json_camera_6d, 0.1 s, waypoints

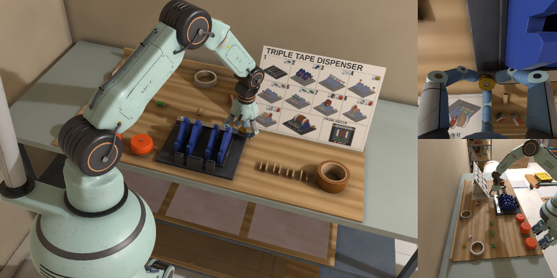R 118 -25 1472, -3 72 69, -64 -55 54, 33, tips 0 -24 132, 21 12 132, -21 12 133. Base. Camera 1035, 3 -72 -69
{"arm": {"position": [0.118, -0.025, 1.472], "rotation": [-0.769, 0.424, -0.478, -0.639, -0.549, 0.539], "gripper": 0.033, "thumb": [0.000, -0.024, 0.132], "index": [0.021, 0.012, 0.132], "middle": [-0.021, 0.012, 0.133]}, "base": [0.000, 0.000, 0.000]}

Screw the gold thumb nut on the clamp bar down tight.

{"arm": {"position": [0.118, -0.025, 1.472], "rotation": [-0.762, 0.430, -0.484, -0.647, -0.544, 0.535], "gripper": 0.027, "thumb": [0.000, -0.020, 0.132], "index": [0.017, 0.009, 0.132], "middle": [-0.016, 0.010, 0.133]}, "base": [0.000, 0.000, 0.000]}
